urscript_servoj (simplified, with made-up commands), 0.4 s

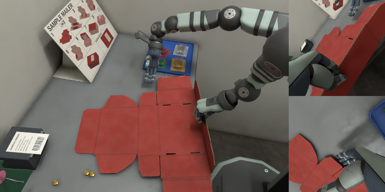R joints 89 24 48 31 15 -73 60, 640 -188 847, 3 99 -14, -1 -14 -99, 80, tips 13 -7 104, 17 85 105, 3 86 105, -10 86 102. L joints 126 -8 56 126 61 20 39, 400 -2 852, 0 -1 -100, -100 1 0, 0, tips 14 -31 103, 18 -41 105, 2 -39 103, -11 -37 101. Torso joints 668. Base. Camera 508 538 1504, 13 -67 -73, -98 -21 2
right: servoj([1.5489, 0.4198, 0.8327, 0.5436, 0.2647, -1.2772, 1.0420])
right: rq_move(3)
right: set_thumb([0.013, -0.007, 0.104])
right: set_index([0.017, 0.085, 0.105])
right: set_middle([0.003, 0.086, 0.105])
right: set_ring([-0.010, 0.086, 0.102])
left: servoj([2.2069, -0.1431, 0.9807, 2.1926, 1.0657, 0.3505, 0.6771])
left: rq_move(255)
left: set_thumb([0.014, -0.031, 0.103])
left: set_index([0.018, -0.041, 0.105])
left: set_middle([0.002, -0.039, 0.103])
left: set_ring([-0.011, -0.037, 0.101])
set_torso([0.668])
set_base([0.000, 0.000, 0.0000])

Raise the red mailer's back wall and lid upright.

right: servoj([1.4532, 0.2885, 0.8362, 0.2801, 0.1806, -1.3748, 1.1406])
right: set_index([0.017, 0.086, 0.105])
left: servoj([2.2868, -0.0407, 1.0457, 2.1933, 1.0334, 0.2008, 0.5818])
left: set_thumb([0.015, -0.059, 0.089])
left: set_index([0.015, -0.018, 0.092])
left: set_middle([0.004, -0.033, 0.099])
left: set_ring([-0.011, -0.036, 0.101])
set_base([0.000, 0.000, -0.0002])
